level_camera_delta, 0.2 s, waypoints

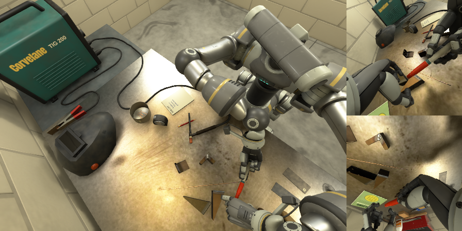R 183 581 33, -29 20 -94, 38 92 8, 0, tips 14 34 104, 19 41 104, 5 52 105, -9 36 47, -18 35 43. L 151 598 -49, 11 99 2, 91 -10 -40, 21, tips 13 -16 91, 13 -63 91, 5 -37 63, -8 -34 56, -18 -33 50. Camera 745, -8 90 42, 100 9 0

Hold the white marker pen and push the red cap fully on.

R500500500t501515494i499496498m500490496r500500500l500500500 L505492521499501501501t500499500i500500500m500500500r500500500l500500500
